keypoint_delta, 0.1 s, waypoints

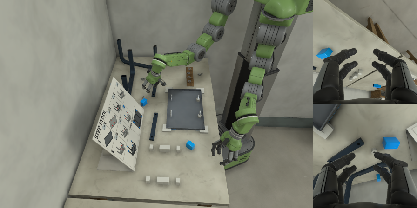R -76 934 1084, -27 93 25, -65 2 -76, 44, tips 18 -30 147, 18 30 146, -18 30 147, -18 -30 147. L 268 937 563, -30 94 -16, 48 0 -88, 37, tips 18 27 147, 18 -27 146, -18 -26 147, -18 27 147. Base. Camera 1874, -3 71 70, 100 4 0

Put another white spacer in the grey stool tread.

R445517508509504493507502507t500501500i500500500m500500500r500501500 L499500501504500495499501503t500501499i500500501m500500499r500499499 B500500500
